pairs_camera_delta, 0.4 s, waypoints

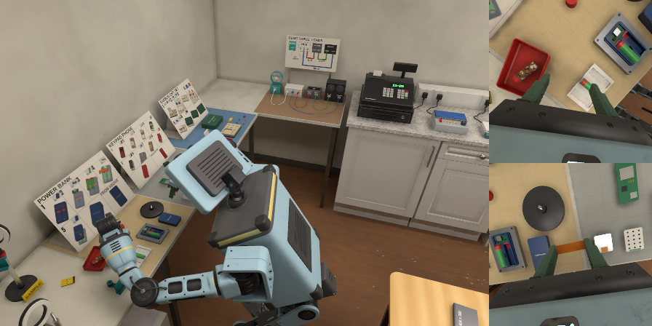R -355 146 1747, -32 70 64, 31 -56 77, 51. L -536 357 1493, -7 56 83, 99 -9 14, 76. Camera 2084, -1 -81 -58

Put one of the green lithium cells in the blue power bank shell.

R: position x=+0 y=+0 z=+0 grip=-7 | L: position x=+55 y=+0 z=+7 rotation rx=-1.1 ry=+20.6 rz=+13.3
